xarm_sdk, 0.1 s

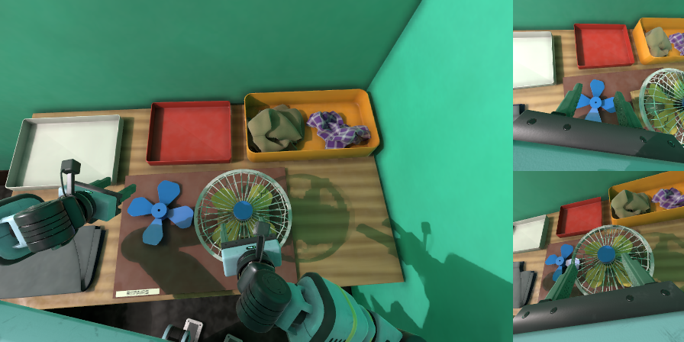R 481 -31 1086, 59 41 -70, 51 -86 -6, 78. L 472 289 1069, 63 5 -78, 8 -100 0, 56. Base. Camera 375 -83 1729, 35 10 -93, 34 -94 3
right.set_servo_cartesian([481.2, -31.1, 1086.2, -174.7, -45.6, 27.2])
right.set_gripper_position(603)
left.set_servo_cartesian([471.8, 289.1, 1068.6, 180.0, -38.9, 4.6])
left.set_gripper_position(430)
base.move(0.0, 0.0, 0.0)

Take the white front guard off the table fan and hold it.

right.set_servo_cartesian([502.3, -20.7, 1052.8, -179.0, -44.5, 27.3])
left.set_servo_cartesian([472.8, 289.8, 1068.1, 179.9, -39.0, 5.2])
